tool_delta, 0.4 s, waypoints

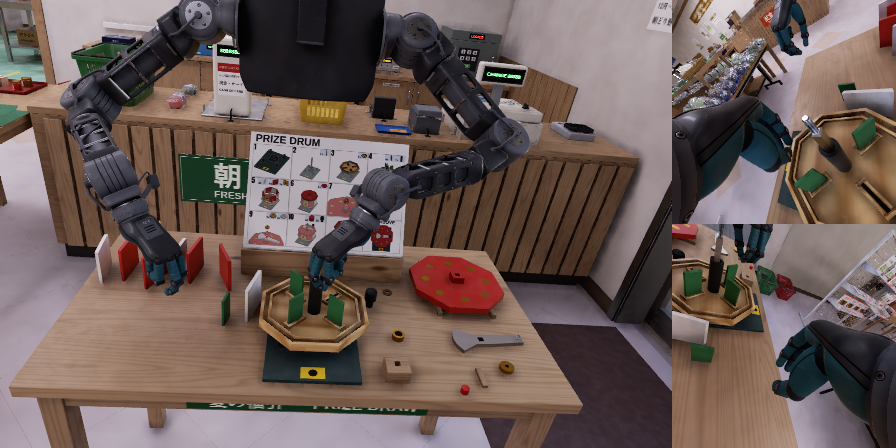R -273 544 718, 0 100 1, 83 1 -55, 21, tips 15 29 124, 23 64 125, 6 65 125, -10 40 66. L 38 543 764, -2 100 -5, 80 4 60, 2, tips 16 -42 121, 23 -60 124, 6 -59 123, -10 -40 63. Base. Camera 1516, 5 47 88, 99 -10 0

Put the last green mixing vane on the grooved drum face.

R499499500500500500501t500500500i500500500m500500500r500500500 L577400502501490550514t499511503i501498502m500497502r500500503 B500500500
